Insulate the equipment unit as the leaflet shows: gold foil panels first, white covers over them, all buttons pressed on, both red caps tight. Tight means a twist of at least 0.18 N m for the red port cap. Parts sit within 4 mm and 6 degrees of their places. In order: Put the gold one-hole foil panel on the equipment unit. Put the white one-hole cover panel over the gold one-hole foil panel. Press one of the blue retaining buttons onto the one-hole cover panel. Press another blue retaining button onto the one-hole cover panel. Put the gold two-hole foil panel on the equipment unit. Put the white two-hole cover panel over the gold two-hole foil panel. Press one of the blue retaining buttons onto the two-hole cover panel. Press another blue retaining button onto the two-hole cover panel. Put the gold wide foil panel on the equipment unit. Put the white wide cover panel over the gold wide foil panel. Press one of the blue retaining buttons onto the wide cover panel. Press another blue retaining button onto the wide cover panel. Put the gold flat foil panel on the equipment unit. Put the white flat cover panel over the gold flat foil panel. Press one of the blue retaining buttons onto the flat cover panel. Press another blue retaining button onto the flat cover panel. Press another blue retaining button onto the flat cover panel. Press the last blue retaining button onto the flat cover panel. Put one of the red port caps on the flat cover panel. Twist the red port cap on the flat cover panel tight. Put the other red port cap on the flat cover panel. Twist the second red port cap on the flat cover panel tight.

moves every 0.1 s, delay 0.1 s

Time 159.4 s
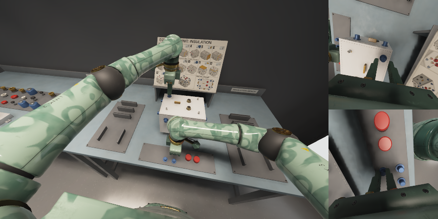C545 R512636308501600500483501401015e579568283 L506586367500600500517500599028e456538313

R502477501 L472496474
R505466501 L463495464
R511454504 L459497457
R517445506 L459500452
R521441507 L467511450
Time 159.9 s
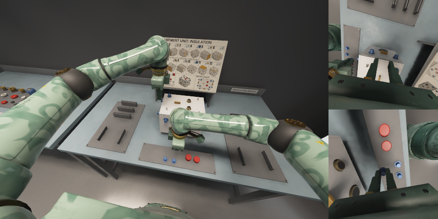C545 R515622309501600501483501401015e583559286 L492584353500600502517498599028e430540314

R523441508 L477524449
R523443511499500500500 L490534449
R521444515e513465497 L500540450
R520454525 L512544453
R518465537 L521544456
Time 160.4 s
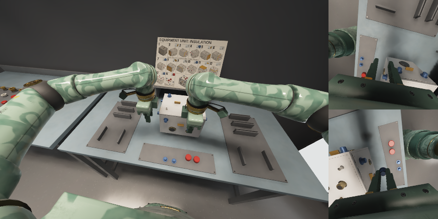C545 R527589316500600501483501401015e594536285 L482600324500600501516499599028e412550309

R518480549 L527544458
R519493556 L530544460
R521501559501501500500 L528540464
R521503559 L525534469
R520504553 L517523478
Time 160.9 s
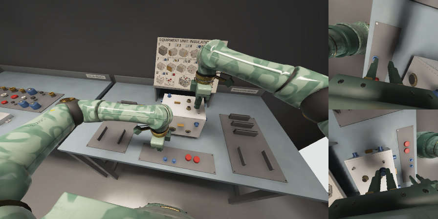C545 R536582340500600499483499401015e586534289 L496621304499600500517500599028e423563308

R516504545 L509512488
R511503530 L503504495e502508497
R506501516
R503500506
hold
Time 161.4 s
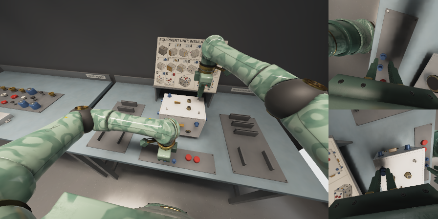C545 R543583360499600500483500402015e570535293 L501628298500600500517500599028e429569306

hold
R499500500
hold
hold
hold
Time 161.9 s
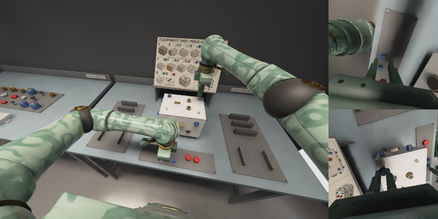C545 R543584361500600500483500402015e569535293 L501628298500600500517500599028e429569306

R500501499
R499502499
R499503499500499499500
R498504499
R499505499
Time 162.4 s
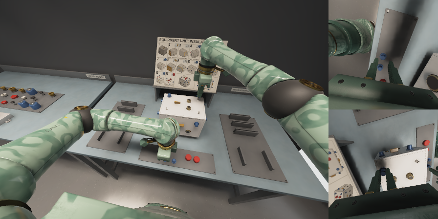C545 R543585361501600500484500401015e569536293 L501628298500600500517500599028e428569306

R499505499
R500505499
R500505499
R500505500
R500505500
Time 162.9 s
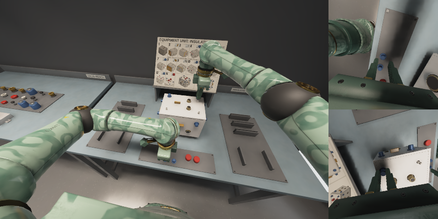C545 R543588361501600500484500401015e569538293 L501628298500600500517500599028e428569306

R500504499
R500504499
R500505500
R500505500
R500507500
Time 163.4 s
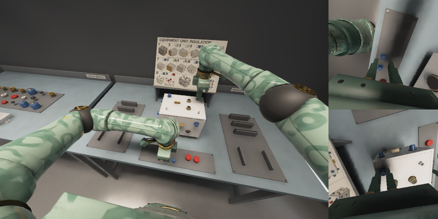C545 R543590361501600501483501401015e569539293 L501628298500600500517500599028e429569307

R500509499
R500511499
R500500501500500500500
R500500500499500500500
hold
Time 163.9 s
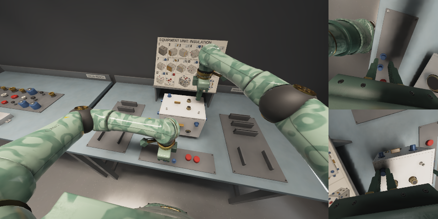C545 R543590361501600500483500401015e569539293 L500628298500600500517500599028e428569306

R500499500
hold
hold
R500499499500500500513 L500505500
L500511499
L499517498
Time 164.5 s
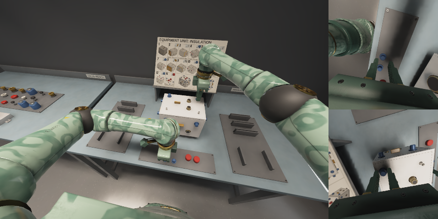C545 R543590361501600500483501401028e569539293 L501629298500600500517500599028e428570306

R499497499 L499520499
R499492500 L499516500
R500487500 L500509500
R500486499
R500488499
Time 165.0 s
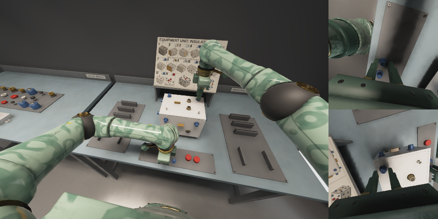C545 R543586361501600500483500401028e569538293 L500637298500600500517500599028e428575303

hold
L500500500500500501500
R500499500
L500500499500500500472
R500499499
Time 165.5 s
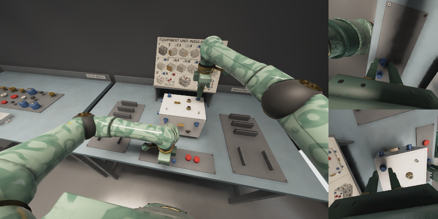C545 R542584361501600500483500401028e569536293 L500637298499600500517500599017e429575303

hold
hold
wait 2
R499499490 L500495500
R497498478 L500488501
R496498463 L500476504
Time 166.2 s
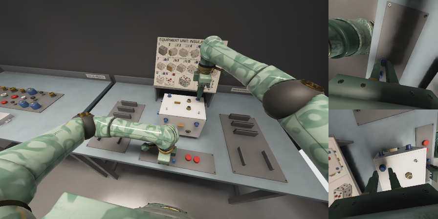C545 R542584359501600500483500401028e572536293 L500637298499600500517500599015e429574304

R495498449 L499465508
R494498439499500501500 L497454516
R493497434 L495446524
R491503434 L494442528e494460512
R488511438 L494442530e495462509
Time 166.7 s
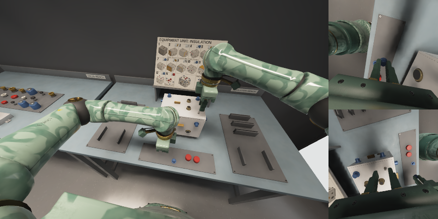C545 R539583329501600502483502401028e598536283 L499613307500600500517500599015e426556311

R485525445 L494443533
R481538452 L495444535500500500500
R477545459 L499454539
R473548464 L504467543
R468549474499500501500 L509484544
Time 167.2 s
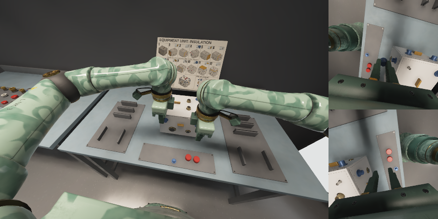C545 R530601303501600501483501401028e598547282 L497586326500600499517501599015e427538314

R462549484 L513499541
R462545491 L511506529
R465538494 L507505516
R475526496 L503502506
R486514498
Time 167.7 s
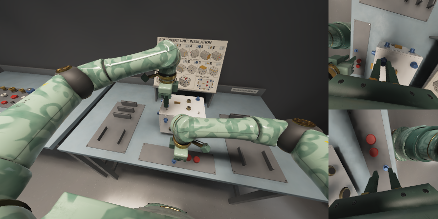C545 R513623296501600500483500401028e584561284 L502585341499600499517501599015e435539315

R495505500
hold
hold
hold
L500501499
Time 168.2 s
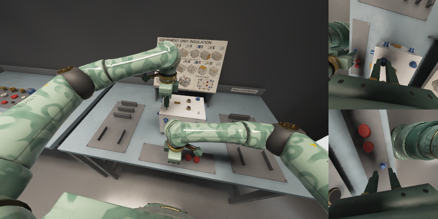C545 R509627296500600500483500401028e581564285 L502585342500600500517500599015e435539315

L500503500
L500504500
L500504500
L500505500
L500505500500500501500e503506500
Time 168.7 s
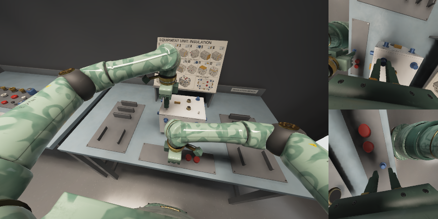C545 R509627296500600500483500401028e581564285 L502587342499600500517500599015e435540315

L500505499
L500505499
L500505500
L500505500
L500504499
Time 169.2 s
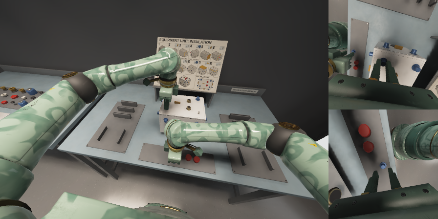C545 R509627296500600500483500401028e581564285 L502590342499600500517500599015e436543315

L500504499
L500505500
L500506500
L500508500
L500510500500500500500
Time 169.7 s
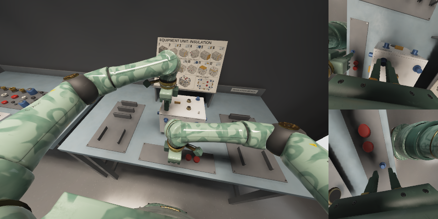C545 R509627296500600500483500401028e581564285 L502591342499600500517500599015e436544315

L500512500
L500500500
hold
hold
hold
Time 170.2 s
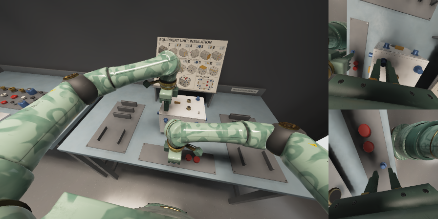C545 R509627296500600500483500401028e581564285 L502592342499600500517500599015e436544314

hold
hold
L500500500
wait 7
R501505500 L500500500500500500513
R501511500
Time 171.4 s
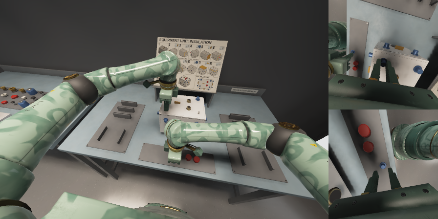C545 R509627296500600500483500401028e581564285 L502592342499600500517500599015e436544315

R502517500 L500498500
R502520499 L500495499
R501516499 L500490499
R500509499 L500487499
R500503500 L500487500
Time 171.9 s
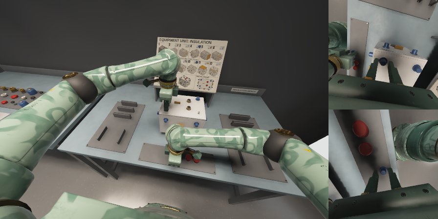C545 R510636296500600500483500401028e581570282 L502589342499600500517500599028e436542315

R500501500 L500489499
L500493499
hold
hold
R500499499500499500472
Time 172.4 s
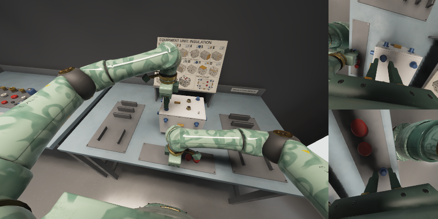C545 R510636296500600500483500401028e581570282 L502586342499600500517500599028e436540315

hold
R500500500
R500500500
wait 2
R500495500 L496493500
R501488500 L490485501
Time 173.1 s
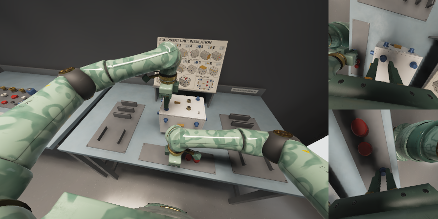C545 R510636296500600500484500401015e581569282 L502585342499600500517500599028e435539315

R504473503 L482473503
R509459507 L476463504
R518450513 L472456504
R525446519 L470455504
R530445523e525463499 L474460503
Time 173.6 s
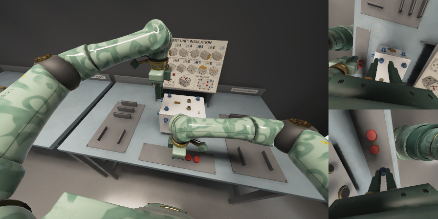C545 R514620300500600501484501401015e586558285 L492570344499600500517500599028e427529314

R533447525 L479468503
R536449526500501499500 L487479502
R536451527 L494490501
R531458533 L498497500
R525468540
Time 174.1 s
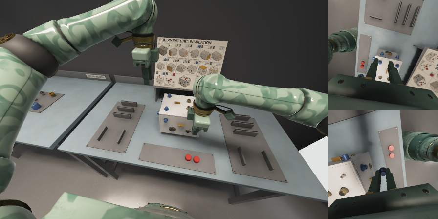C545 R532592313500600501483501401015e598539283 L482556345499600500517500599028e421520312

R515483544
R506495543
R501500531
R500500516 L500499499
R500500505
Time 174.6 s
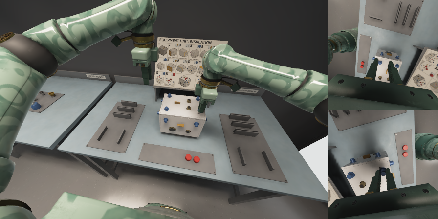C545 R539584334500600499483499401015e593535285 L482556345499600500517500599028e421519311

hold
hold
hold
hold
R500502499
R500503500
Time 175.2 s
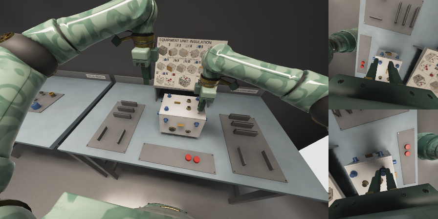C545 R539584335500600500483500401015e593535286 L482556345499600500517500599028e421519311

R500504500
R499504500
R499505499
R500505499
R500505499
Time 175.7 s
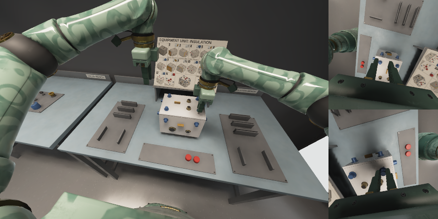C545 R538586335500600500483500401015e592537286 L482556345499600500517500599028e421519311

R500505499
R500505499e500506500
R500505500e499507500
R500505500e499506500
R500504500
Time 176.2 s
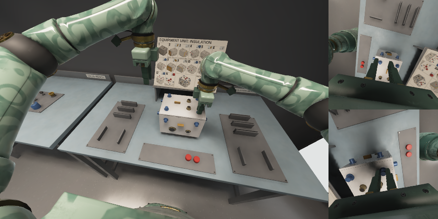C545 R538590335500600500483500401015e592540286 L482556345499600500517500599028e421519311

R500505499
R500506499
R500508500
R500510500
R500500501500500500500
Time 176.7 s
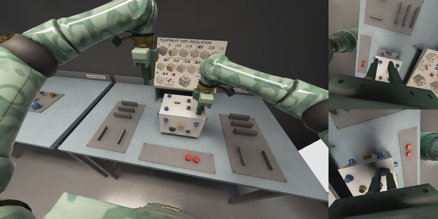C545 R539590336500600501483501401015e592541286 L482556345499600500517500599028e421520312

R500500500
hold
hold
hold
hold
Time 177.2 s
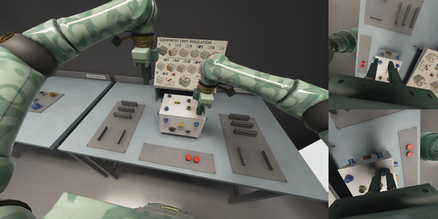C545 R539590335500600501483501401015e593541286 L482556345499600500517500599028e421519312

R500499500500500500513
hold
hold
R499500499499500500500
hold
R500499500
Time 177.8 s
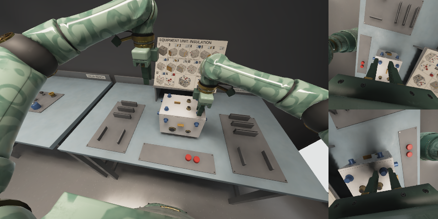C545 R538590335500600500483500401028e592540286 L482556345499600500517500599028e421519311

hold
R499495500
R498489500
R495484497
R491481491500499500500
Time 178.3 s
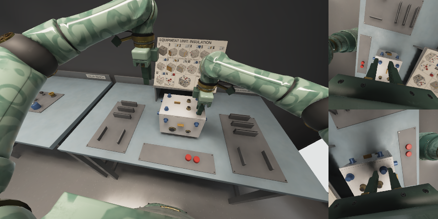C545 R538588335500600500483500401028e592539286 L482556345499600500517500599028e421519311

R490484477500496500500
R494490460500493500516
R498504452500491500500
R501520453500490500500
R503538461499489500500
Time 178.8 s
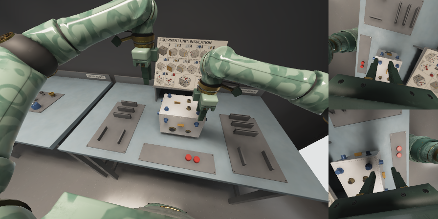C545 R535584318500600501494501400044e600536282 L482556345499600500517500599028e421519312

R503553469499489500500e513542487
R503560473499490500500e509549485
R503562474499490500500
R503557476500491500500
R503550479500494500500
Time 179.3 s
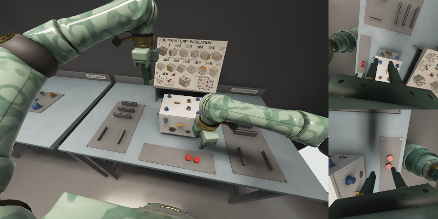C545 R537614303500600500514500401044e604560274 L482556345499600500517500599028e421520312

R502536485500497501500
R501520491
R500508496
hold
hold
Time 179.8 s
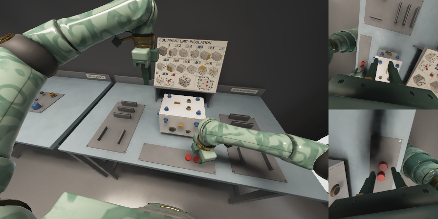C545 R537628298499600500517500402044e605567270 L482556345499600500517500599028e421520312

R500500499
R501505499500500499500
R501511500
R501517500
R501521500
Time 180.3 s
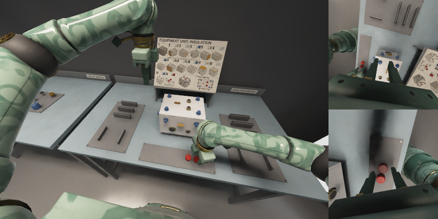C545 R538631298500600500518500402044e605568269 L482556345499600500517500599028e421520312

R500517499
R500509500
R500504500501500500500
R500501500
hold
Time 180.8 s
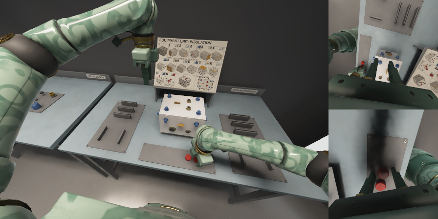C545 R538638298500600500517500402044e604572267 L482556345499600500517500599028e421520312

hold
R500499500500500500460
R500499500500500500460
R500500499500500500471
R500500499
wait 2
R500496500
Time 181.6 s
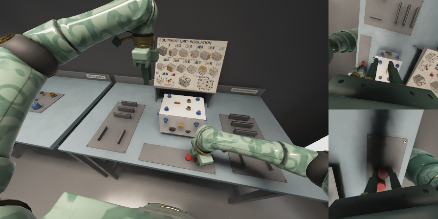C545 R538637298500600500517500402029e604572267 L482556345499600500517500599028e421520312

R500490500500499500500
R499477503500495500500
R497465507500490500500
R496454514500481500500
R494448520499473500500e494473519
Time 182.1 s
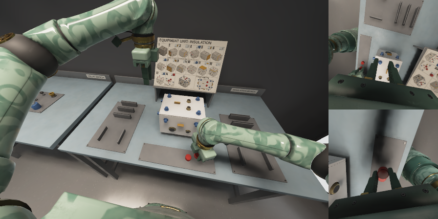C545 R537626300500600501528501404029e604567270 L482556345499600500517500599028e421520312

R494445524499467499500
R494445526500464499500
R493445527500463500500
R493446527499464500500
R494450529500464500500
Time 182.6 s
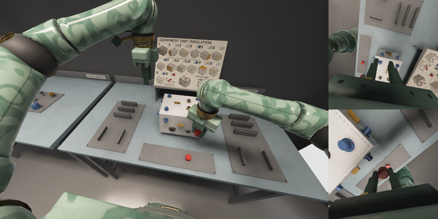C545 R534596313500600500580500441029e600550280 L482556345499600500517500599028e421519311

R495456534500463500500e479484514
R497470542500463500500
R498486550501464500500
R498501556502464500500
R498511557502465500500
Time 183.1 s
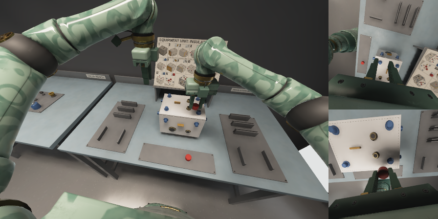C545 R531579336500600499600500506029e586543288 L482556345499600500517500599028e421519311

R498514550502469499500
R498513539502475499500
R499509524502484499500
R501505512502492499500
R501502505
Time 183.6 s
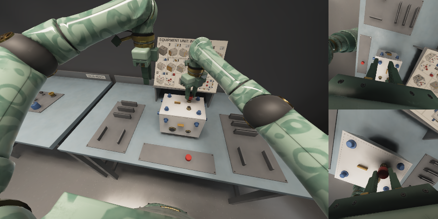C545 R530584356500600499587501549029e563546293 L482556345499600500517500599028e422519311

hold
R500500500500500500500
hold
hold
hold
R500502499
